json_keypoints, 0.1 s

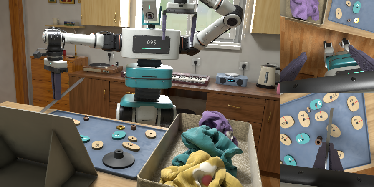R 454 -432 185, -1 1 -100, -74 -68 0, 9. L 281 120 455, 0 0 -100, 0 -100 0, 128. Base. Camera 1606 -98 514, -97 3 -25, 2 100 4
{"right": {"points": [455.6, -433.5, 304.9, 465.1, -422.3, 184.9, 443.7, -441.9, 184.9]}, "left": {"points": [280.6, 119.9, 574.5, 280.6, 45.9, 454.5, 280.6, 193.9, 454.5]}, "base": [0.0, 0.0, 0.000]}

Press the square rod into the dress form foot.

{"right": {"points": [478.4, -427.6, 318.8, 477.0, -409.1, 199.8, 461.1, -421.4, 199.8]}, "left": {"points": [280.6, 120.1, 574.5, 280.5, 46.0, 454.6, 280.5, 194.0, 454.4]}, "base": [-0.2, 0.0, 0.000]}
